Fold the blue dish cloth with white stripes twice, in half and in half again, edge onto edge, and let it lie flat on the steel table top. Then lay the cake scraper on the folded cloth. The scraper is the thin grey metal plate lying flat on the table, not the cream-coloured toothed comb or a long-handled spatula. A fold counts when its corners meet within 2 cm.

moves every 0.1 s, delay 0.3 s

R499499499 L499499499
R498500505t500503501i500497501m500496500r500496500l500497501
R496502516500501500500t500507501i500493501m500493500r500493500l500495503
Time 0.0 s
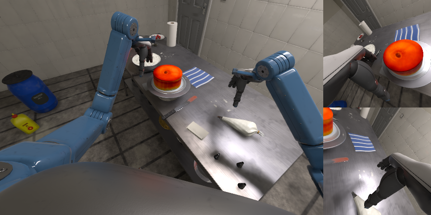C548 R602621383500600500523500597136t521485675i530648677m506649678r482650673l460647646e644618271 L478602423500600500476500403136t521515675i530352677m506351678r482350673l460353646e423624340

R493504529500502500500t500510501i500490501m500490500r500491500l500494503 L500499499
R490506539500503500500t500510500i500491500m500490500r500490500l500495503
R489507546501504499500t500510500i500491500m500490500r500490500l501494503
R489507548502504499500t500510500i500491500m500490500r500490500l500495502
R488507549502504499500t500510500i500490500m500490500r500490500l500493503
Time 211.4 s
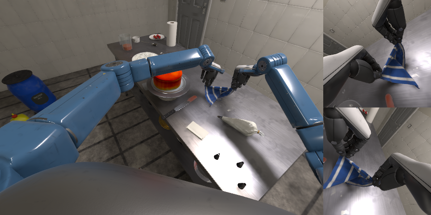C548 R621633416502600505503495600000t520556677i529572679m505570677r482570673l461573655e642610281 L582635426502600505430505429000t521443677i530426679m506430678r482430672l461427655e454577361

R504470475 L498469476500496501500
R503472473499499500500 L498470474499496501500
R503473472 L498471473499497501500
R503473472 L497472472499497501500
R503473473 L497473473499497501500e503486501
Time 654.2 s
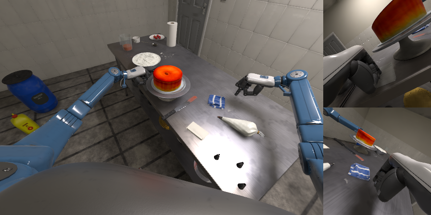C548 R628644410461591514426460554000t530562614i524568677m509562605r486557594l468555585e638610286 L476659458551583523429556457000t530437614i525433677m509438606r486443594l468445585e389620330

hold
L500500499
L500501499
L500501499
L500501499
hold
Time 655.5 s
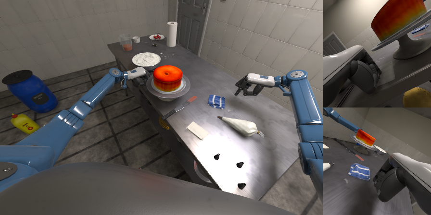C548 R628644410461591514426460554000t530562614i524568677m509562605r486557594l468555585e638610286 L477660458551583523429556457000t530437614i525432677m509438606r486443594l468445585e390621330

L496500508505500503500
L495500509506500503500i499499500
L495499509506499503500
L496499510505499503500i499499501
L496499510505500503500i499497501
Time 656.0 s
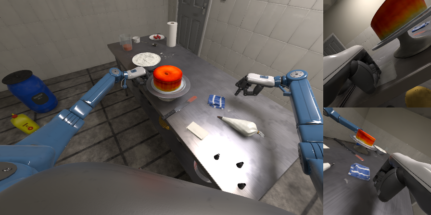C548 R628644410461591514426460554000t530562614i524568677m509562605r486557594l468555585e638610286 L476660460550583526428556459000t530437614i524431677m509438606r486443594l468445585e391621331

L496498509506500503500i500501500
L495498508506499504500i501505498
L495498508505499503500i501505498
L496498506504500502500i500504499
L498498503i499498501
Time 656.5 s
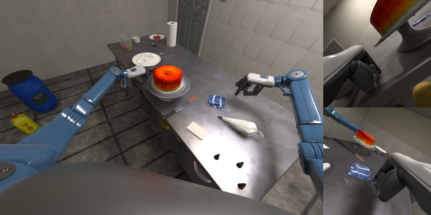C548 R628644410461591514426460554000t530562614i524568677m509562605r486557594l468555585e638610286 L474660466545582534425556465000t530437614i524429678m509438606r486443594l468445585e394620332

Li500499500
Li500501500
hold
L500494498
L500486497499499502500
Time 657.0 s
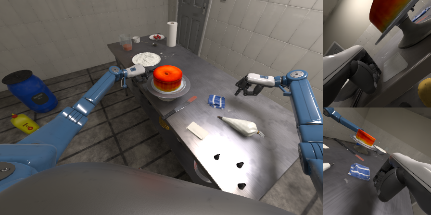C548 R628644410461591514426460554000t530562614i524568677m509562605r486557594l468555585e638610286 L472660469543582539423555468000t530437614i524432677m509438606r486443594l468445585e395620333

L501480497497499504500i500499501
L502481498495499506500
L503486498492499508500
L502489499491499509500
L503490499490499510500
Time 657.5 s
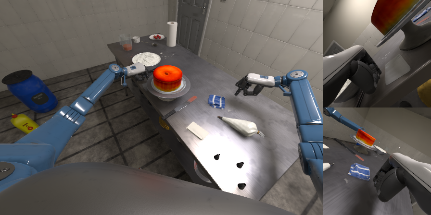C548 R628644409461591514426460554000t530562614i524568677m509562605r486557594l468555585e638610286 L472656469540584538422553466000t530437614i525433677m509438606r486443594l468445585e392617334

L503491499490498511500
L503490499490498511500
L503491499489498511500
L504491499489498511500
L504491500489498511500
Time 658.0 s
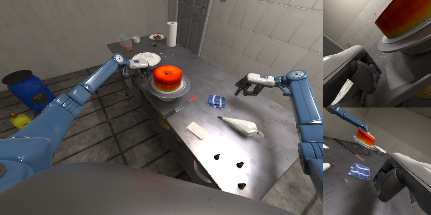C548 R628644410461591514426460554000t530562614i524568677m509562605r486557594l468555585e638610286 L473652468524594523416533457000t530437614i525433676m509438606r486443594l468445585e392605341

L503492499491499511500
L503493499493499509500
L502495499495499506500
hold
R499498499
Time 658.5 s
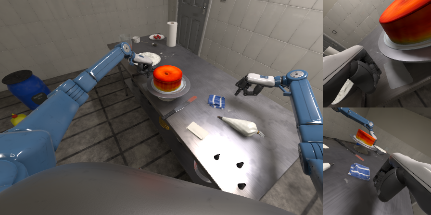C548 R628644409461591514426460554000t530562614i524568677m509562605r486557594l468555585e638610286 L473649467505600505414507450000t530437614i525433676m509438606r486443594l468445585e401593351

hold
hold
hold
hold
Lt500499507i499489503m500500504
Lt498508536i497465507m499499525r500502516l501502505
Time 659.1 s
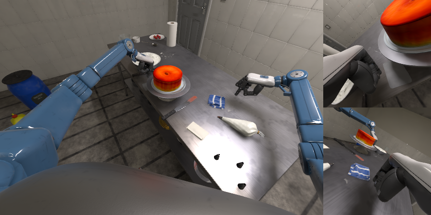C548 R628644409461591514426460554000t530562614i524568677m509562605r486557594l468555585e638610286 L474648467500600500414500449000t530437614i525433676m509438606r486443594l468445585e404590353

Lt494538559i500441505m497472556r498489550l501502533
Lt492571549i503434498m497426562r496440574l496470563
Lt495563522i503456494m498429539r496420556l490420555
Lt498538500i505478495m500456510r499433521l492414521
Lt499513497i504493498m501478500r501470500l498451496
Lr500482498l501484494
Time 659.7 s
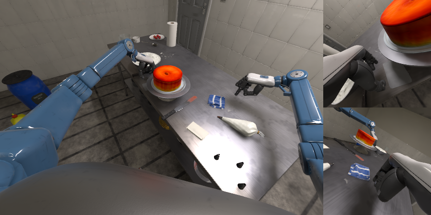C548 R628644410461591514426460554000t530562614i524568677m509562605r486557594l468555585e638610286 L474648467500600500414500449096t523492679i525364680m505386675r482406667l465429643e404590353

Ll500493497
Lt500498500i500505501m500503500r500501499
L500504497t500495501i500508501m500505500r500507499l500501501
L500509496t500492501i500507501m500506500r500504500l500504502
L500513495t500493501i500505500m500505500r500503500
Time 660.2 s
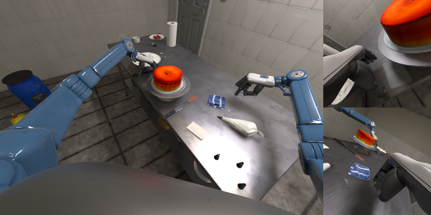C548 R628644410461591514426460554000t530562614i524568677m509562605r486557594l468555585e638610286 L474648467500600500414500449136t521515675i530352677m506352678r482351673l460355647e404590353

L501512495t500498500i500501500m500501500r500504500e506502502
L502511494t500493501i500504500m500502500l500502501e506502502
L502508494t500499500i501500500r500501500l500497498
L503506493t500498500i500501500l500499499
L503504493t500502499i500498500m500502500l500502501
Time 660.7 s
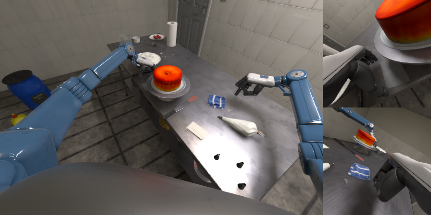C548 R628644410461591514426460554000t530562614i524568677m509562605r486557594l468555585e638610286 L474654466500600500414500449125t522506677i530361678m506359678r482360673l460359649e403592352

L502504495i500499500l501505503
L501503496
L501502497l500499500
Ll500498499
hold
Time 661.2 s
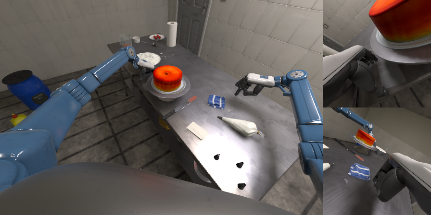C548 R628644410461591514426460554000t530562614i524568677m509562605r486557594l468555585e638610286 L475657463500600500414500449122t522505676i530362678m506362678r482361673l461362650e402595351

hold
L500500499
L500502498
L500504498
L500504498
L500504498
L500505497
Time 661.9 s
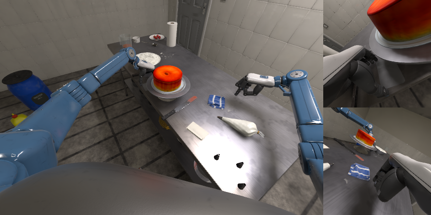C548 R628644410461591514426460554000t530562614i524568677m509562605r486557594l468555585e638610286 L476658463500600500414500449122t522505676i530362678m506362678r482361673l461362651e402595350

L500506497m499499501
hold
L499505497t500500501m500499501
hold
hold
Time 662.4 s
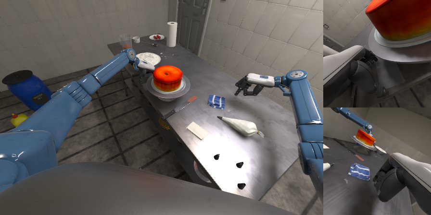C548 R628644410461591514426459554000t530562614i524568677m509562605r486557594l468555585e638610286 L476660463500600501414501449122t521505676i530362678m506363677r482361673l461362651e402596350

Lt501497500i500503500m500503501r500503500l500503501
Lt501493500i500506500m500507500r500507500l500506503
L499506498t501490500i500509500m501510500r500510500l499507503
Lt501488500i500509500m501512500r500510500l499507502
Lt500487500i500510500m500512501r500510500l500509502
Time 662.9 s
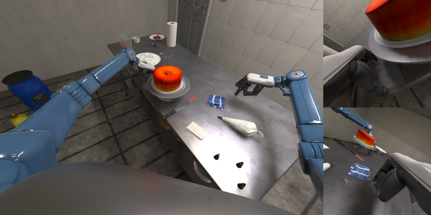C548 R628644410461591514426459554000t530562614i524568677m509562605r486557594l468555585e638610287 L476659463500600501414501449121t521505677i530363678m505363678r482361673l461364651e402596350

Lt500487500i500511500m500512501r500510500
Lt500492500i499500500m500500501r500504500l500502500
Lt501486501i500505500m500502500r500502500
Lt502471499i500513500m500506499l500499500
Lt503458496i500521499m500511499
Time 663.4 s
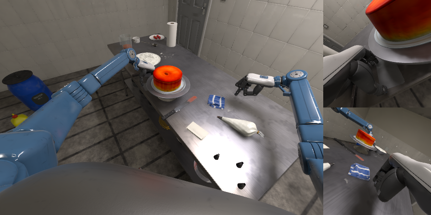C548 R628644410461591514426459554000t530562614i524568677m509562605r486557594l468555585e638610287 L476659463500600501414501449096t521494676i530377678m506376678r482378672l461378655e402596351

L499506497
hold
hold
Lt503464495i499524499
hold
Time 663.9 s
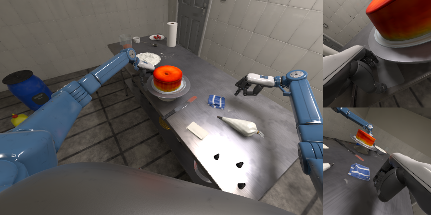C548 R628644410461591514426459554000t530562614i524568677m509562605r486557594l468555585e638610287 L476659463499600500414500449088t521488677i531373678m506385677r482380673l461377655e402596351

L500505502t502467496i499523499m500499500
L496503510t502469496i498522499
L493502517t502471497i498522500m500498500
L491501520t501474498i498521500m500498500
R499499499 L492501515t501478498i499520500m500498500
L495501507t501480498i499520500m500498500
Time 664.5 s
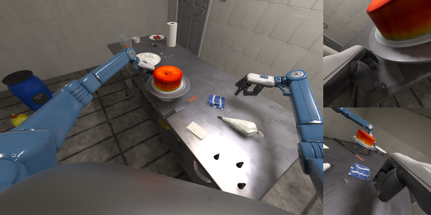C548 R628644410461591515426460554000t530562614i524568677m509562605r486557594l468555585e638610287 L475659465499600500414499449086t522486677i531371678m506386677r482380673l461377655e405595352

Li499519500
L498501498
Lt501477498i498521500
R499499499 L499499498500500500500t501480498i498519500r500499500l500499499
Lt500494500i498511501m500493501r500493500l500494499
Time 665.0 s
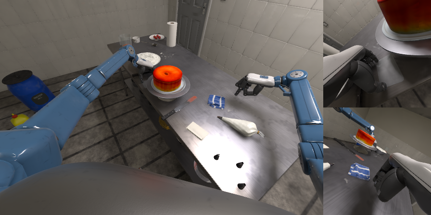C548 R628644410461591514426460554000t530562614i524568677m509562605r486557594l468555585e638610286 L473659471499600500414499449087t522485677i531370678m506383677r482380673l461377655e411592355

L498500498501501499500t500510500i499500500m500485501r500487500l501492498
Lt500517500i499495500m500484501r500487500l501492498
L498500498t499518499i500492500m500487500r500492500l500493497
Lt499514499i500495500m500492500
Lt500503499
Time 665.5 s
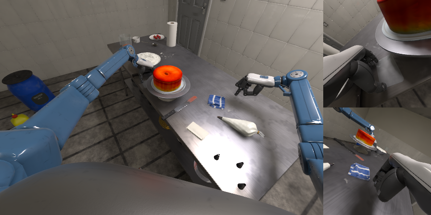C548 R628644410461591514426460554000t530562614i524568677m509562605r486557594l468555585e638610286 L473659471500600500414500449092t522487677i530372678m506375678r482372673l461370654e411592354

Lt500498500i500501500
hold
L500498498m500499500
Lt500499500
L500497499m500501500
L500496499
Lm500502500
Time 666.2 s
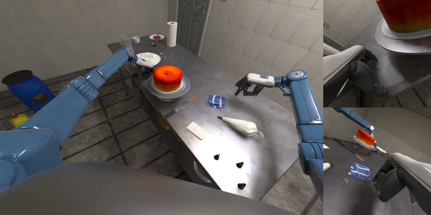C548 R628644410461591514426460554000t530562614i524568677m509562605r486557594l468555585e638610286 L472659471500600501414501450118t521503676i530365678m506362678r482364673l461363651e410593354

L500497496500501500500m500502500
L502498491500503500500
L504498487500504500500
L505499486500505500500
L504499488500505500500
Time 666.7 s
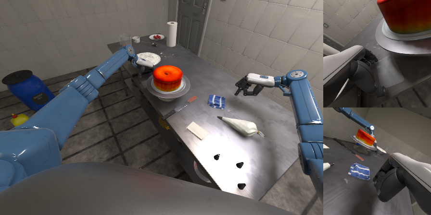C548 R628644409461591514426460554000t530562614i524568677m509562605r486557594l468555585e638610286 L473658470500600500413500450117t521502676i530365678m506364678r482364673l461363651e410592354

L502501490500504499500
L501502493
hold
hold
hold
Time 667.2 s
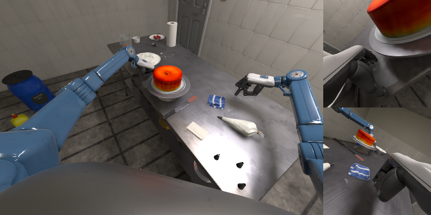C548 R628644410461591514426459554000t530562614i524568677m509562605r486557594l468555585e638610286 L475659465500600501409500458116t521502676i530365678m506364678r482364673l461363651e407595352

L500500499
L500502499
L500504499
L500505499
L500505499
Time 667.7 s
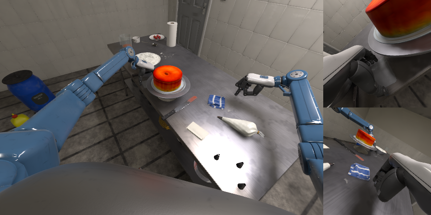C548 R628644410461591514426460554000t530562614i524568677m509562605r486557594l468555585e638610286 L475659464501600501409501458116t521502676i530365678m506365678r482364673l461363651e407595352

L500506499t500498501m500499501
hold
Lt500496501m500497501
hold
Lm500496501
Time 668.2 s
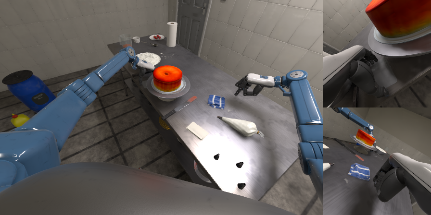C548 R628644410461591514426459554000t530562614i524568677m509562605r486557594l468555585e638610287 L476659465501600501409501458117t521505676i530365678m506367677r482364673l461363651e408595353

Lt500495501
Lt500496500i500503500m500503500r500503500l500499499
Lt500493500i500506500m500507500r500506500l500501501
L499505498t500490500i500509500m500510500r500509500l500504502
Lt500486501i500510500m500513501r500510500l500507503
L498506498t500485501i500511500m500499501r500511500
R499498499 Lt500486500i500511500m500497500r500511500l500506502
Lt500487500i500501500r500505500l500507501
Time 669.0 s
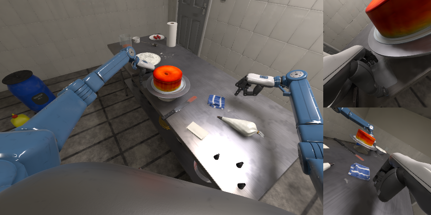C548 R628644410461591514426459554000t530562614i524568677m509562605r486557594l468555585e638610287 L476659465501600501409501458110t521502676i530371678m506371677r482371673l461364652e408595353

L498506498t501495501i500503500m500502500r500499500l500508501
Lt501479501i500511500m500507500r500498500
R499499499 Lt502464498i500520499m500511500
Lt503457495i499523498m500511499
hold
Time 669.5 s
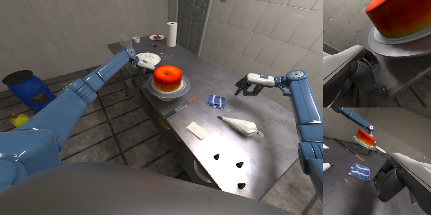C548 R628644410461591514426459554000t530562614i524568677m509562605r486557594l468555585e638610287 L476659465500600501409501458098t521494676i530378678m506371678r482383673l461377655e408595353

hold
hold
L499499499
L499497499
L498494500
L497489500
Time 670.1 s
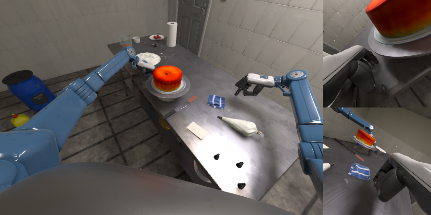C548 R628644410461591514426459554000t530562614i524568677m509562605r486557594l468555585e638610287 L476659465500600501409500458097t521494677i530378678m506373678r482382673l461379655e408595353

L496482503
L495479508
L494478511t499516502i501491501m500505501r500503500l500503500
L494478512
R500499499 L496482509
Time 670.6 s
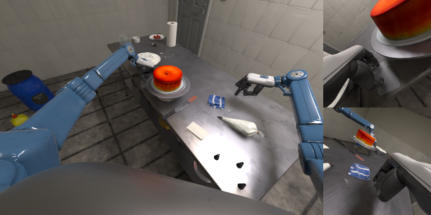C548 R628644409461591514426460554000t530562614i524568677m509562605r486557594l468555585e638610286 L475654466501600501409501458045t523458673i529399676m506383677r482382673l461379655e407593353

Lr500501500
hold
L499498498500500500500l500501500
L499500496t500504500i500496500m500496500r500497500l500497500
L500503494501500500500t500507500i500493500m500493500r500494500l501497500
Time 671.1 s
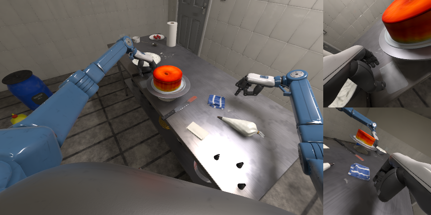C548 R628644409461591514426460554000t530562614i524568677m509562605r486557594l468555585e638610286 L473647471501600500409501458073t521480677i530386678m506386678r482385673l461382655e412587356

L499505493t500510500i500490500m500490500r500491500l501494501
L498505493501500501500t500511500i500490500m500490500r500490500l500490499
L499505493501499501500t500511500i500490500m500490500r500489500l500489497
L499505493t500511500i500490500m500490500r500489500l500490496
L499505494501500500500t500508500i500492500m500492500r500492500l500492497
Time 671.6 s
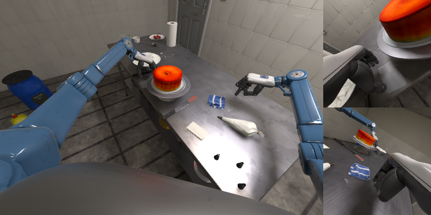C548 R628644409461591514426460554000t530562614i524568677m509562605r486557594l468555585e638610286 L473649469500600501409501458091t521489677i530377678m506377678r482377673l461375655e409589355

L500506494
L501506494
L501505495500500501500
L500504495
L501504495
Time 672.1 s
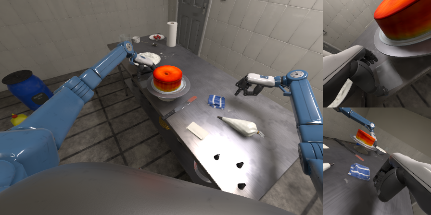C548 R628644409461591514426460554000t530562614i524568677m509562605r486557594l468555585e638610286 L473652467499600503410501457117t521503677i530364678m506364678r482364673l461364651e406592353

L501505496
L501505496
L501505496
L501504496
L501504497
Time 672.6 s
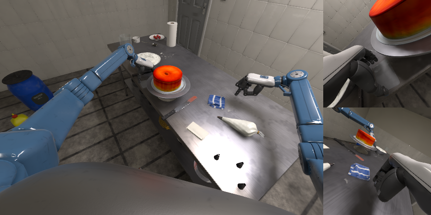C548 R628644409461591514426460554000t530562614i524568677m509562605r486557594l468555585e638610286 L473655465498600503410500457118t521503677i530364678m506364678r482363673l461364651e405594352

L500504498
L500503498
hold
hold
hold
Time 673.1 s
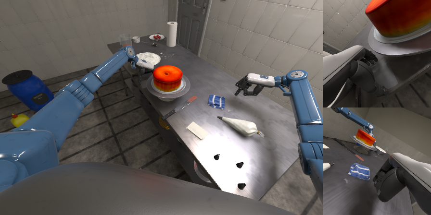C548 R628644409461591514426460554000t530562614i524568677m509562605r486557594l468555585e638610286 L474658464498600503410500457118t521503677i530364678m506364678r482363673l461364651e405596351

hold
L500502499
L500504499
L500505499
L500505499
L500505499m499499500
hold
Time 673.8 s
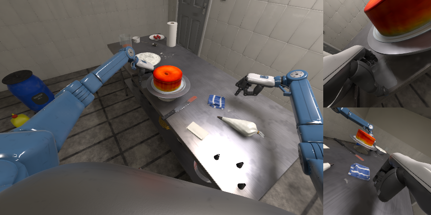C548 R628644409461591514426460554000t530562614i524568677m509562605r486557594l468555585e638610286 L474659464499600503410500457117t521503677i530364678m506365678r482363673l461364651e405596351

Lm499498501
hold
L499505498t500499500m499497501
hold
Lt500498500i500502500m500502501r500502500l499503501
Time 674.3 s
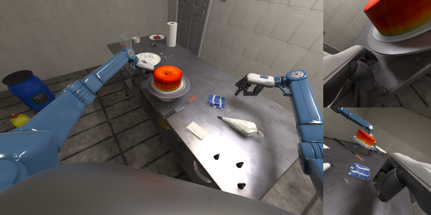C548 R628644410461591514426459554000t530562614i524568677m509562605r486557594l468555585e638610287 L474659465499600503409500458118t521504677i530364678m506366677r482363673l461364651e406596352

Lt500495500i500506500m500506500r500505500l500506502
Lt500491500i500509500m500510500r500508500l500507503
Lt500488500i500510500m500512500r500510500l499505501
L499506498t501486500i500512500m500512500r500510500
Lt501486500i500513500m500499500r500510500l500504500
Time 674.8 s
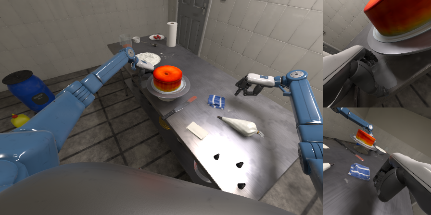C548 R628644410461591514426459554000t530562614i524568677m509562605r486557594l468555585e638610287 L474659465499600503409501458115t521504676i530368678m506367677r482367673l462373655e405597351

L498506498t501497500i500505500m500500501r500504500l500502500
Lt501490501i500503501m500503500r500501500
Lt501483501i500506501m500507500l500499500
Lt501478500i499509500m500508499
L499506498
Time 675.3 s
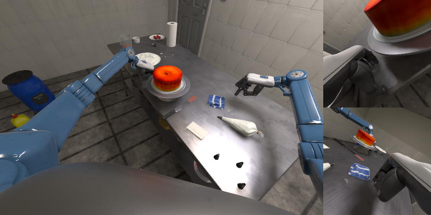C548 R628644410461591514426459554000t530562614i524568677m509562605r486557594l468555585e638610287 L474659465499600503409501457097t521494676i530377678m506373678r482380673l461378655e406596352

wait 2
L499500499500500500500i500509500
L499501499
L499500499
L499498498
L499496499
L500494499
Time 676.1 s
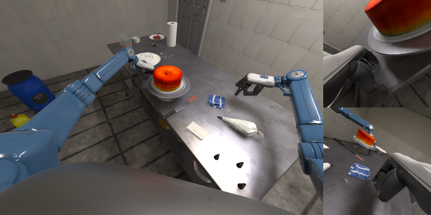C548 R628644410461591514426460554000t530562614i524568677m509562605r486557594l468555585e638610286 L474659465499600503409500457097t521493677i530377678m506373678r482380673l461377655e406596351

L500492499
L500492499
L500494499
hold
hold
